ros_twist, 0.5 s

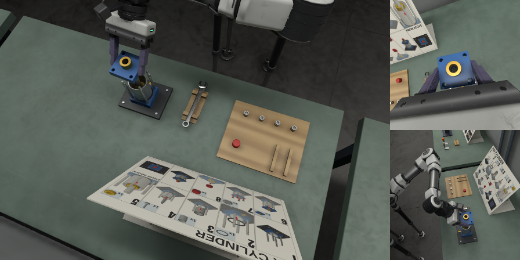R 691 -226 196, 64 -4 -77, -6 -100 0, 72. Base. Camera 970 97 747, -29 -16 -94, -35 94 -5

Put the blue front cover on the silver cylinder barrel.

twist: {linear: {x: -0.007, y: 0.004, z: -0.007}, angular: {x: -0.02, y: 0.00, z: 0.08}}
gripper: {position: 0.061}
cmd_vel: {linear: {x: 0.000, y: 0.000}, angular: {z: 0.000}}
